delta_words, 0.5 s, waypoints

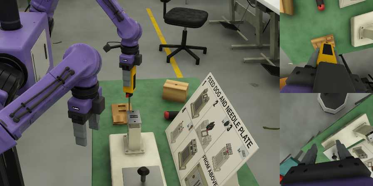R -124 541 685, 0 100 0, 34 0 94, 62. L -27 631 1138, 0 100 -2, -32 -2 -95, 46. Base. Camera 812, 1 52 86, 100 -2 0

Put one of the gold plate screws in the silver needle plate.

R right 0 L up 4 tipaway 0 close 10 B501500499
